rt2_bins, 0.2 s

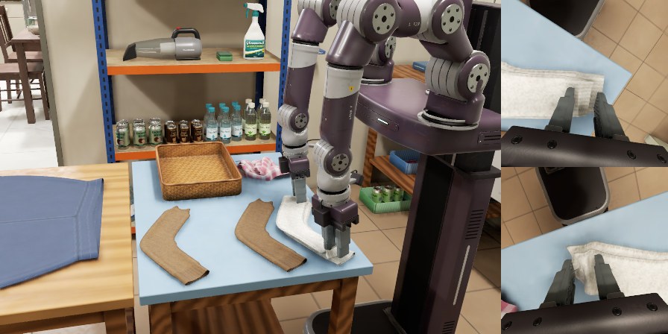R 326 -5 824, -15 0 -99, 14 99 -2, 31. L 333 256 826, -16 -1 -99, -34 94 5, 31. Base. Camera 756 1064 1398, -24 -89 -40, -97 25 3

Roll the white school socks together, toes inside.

0 124 121 133 129 128 128 159 125 135 132 128 128 128 160 128 128 128
